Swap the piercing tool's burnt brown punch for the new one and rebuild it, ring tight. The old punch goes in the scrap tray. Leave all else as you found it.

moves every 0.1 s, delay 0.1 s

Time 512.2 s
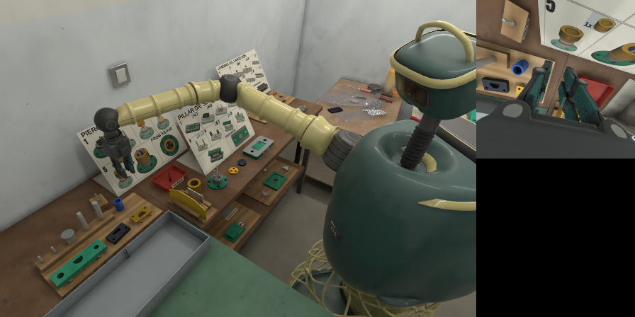C539 R383682457501600500557500582024e486623517

R488500496
R492499496
hold
hold
hold
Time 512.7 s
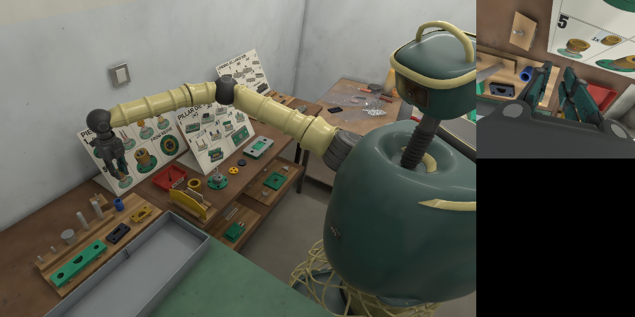C539 R379682455501600500557500582024e484623514

hold
R497500496
R493500492
R487500487
R483500483
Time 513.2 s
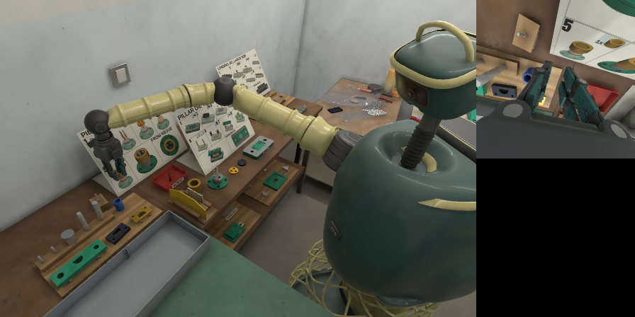C539 R376682452500600500557500582024e481623510

R481500482
R480500481
R480500481
R481502481
R483507483
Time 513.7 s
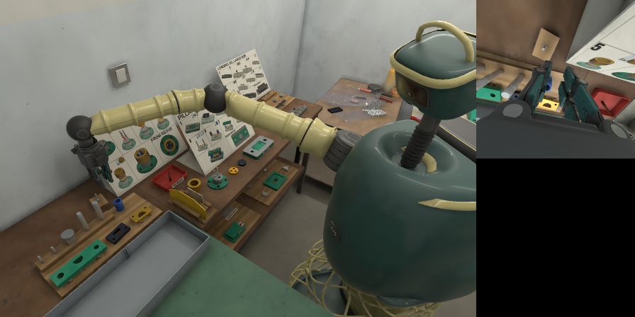C539 R366682444501600500558500582024e475623498

R486511486
R492512491
R498510496
R501505499
R501501500
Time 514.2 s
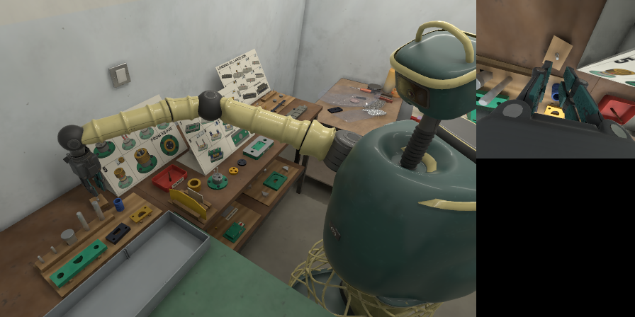C539 R361688439501600500558500582024e470626488

hold
hold
R500499501
hold
R500501500
R499503499
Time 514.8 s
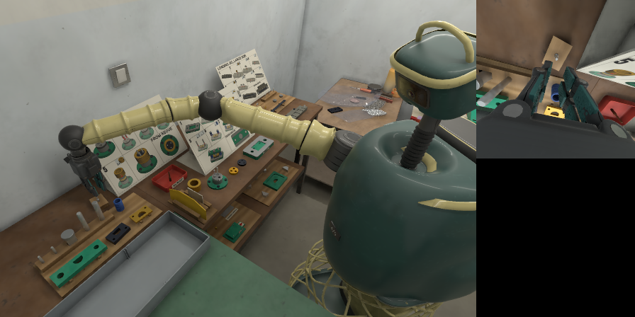C539 R361688439500600500557500582024e470626489

R497505500
R496507500
R497509500
R498511500
R499511500
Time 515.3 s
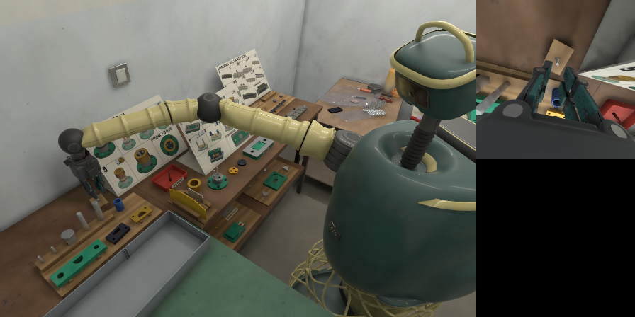C539 R359692439500600500557500582024e470628487

R500511499
R500510499
R500510500
R500510500
R501510500
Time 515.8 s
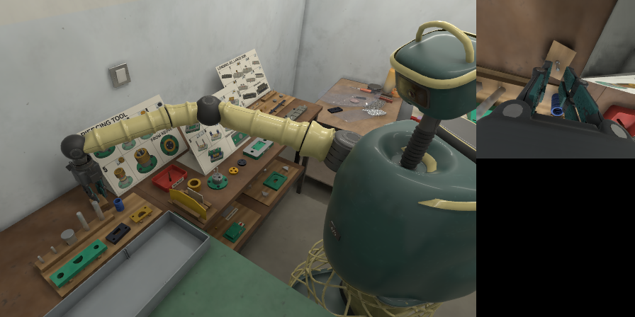C539 R359699439500600500557500582024e469631487

R501508499
R501505499
hold
hold
R500499500
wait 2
